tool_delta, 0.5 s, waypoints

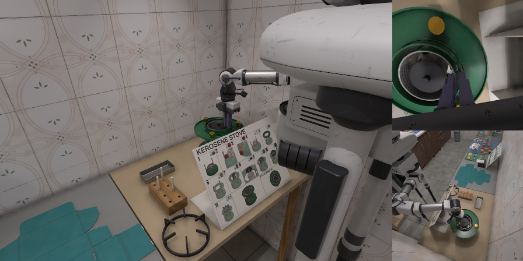R 126 454 944, 0 100 0, 60 0 -80, 7. Base. Camera 671, -2 45 89, 100 5 0

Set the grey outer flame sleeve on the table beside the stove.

R501456498500500501572 B500500500
